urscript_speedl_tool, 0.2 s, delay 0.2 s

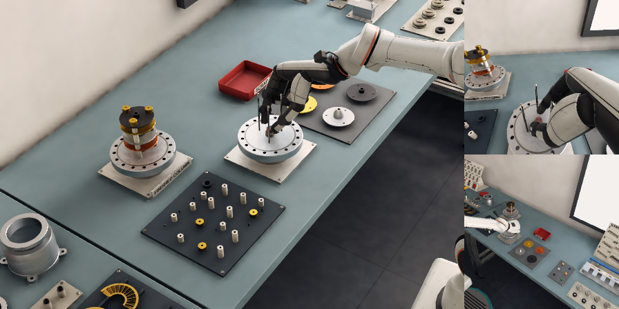R 39 988 1252, -48 82 -31, -54 0 84, 9, tips 23 45 176, 22 86 178, 10 63 90, -14 61 80, -31 59 73. Base. Camera 1079, -3 66 75, 100 5 0

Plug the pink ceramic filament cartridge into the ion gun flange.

speedl(in_tool([-0.002, 0.000, 0.004, 0.00, 0.00, 0.00]), a=5)
rq_move(255)
set_thumb([0.002, 0.022, -0.001])
set_index([0.005, -0.026, 0.000])
set_middle([0.000, 0.000, 0.000])
set_ring([0.000, 0.000, 0.000])
set_little([0.000, 0.000, 0.000])
set_base([0.000, 0.000, 0.00])
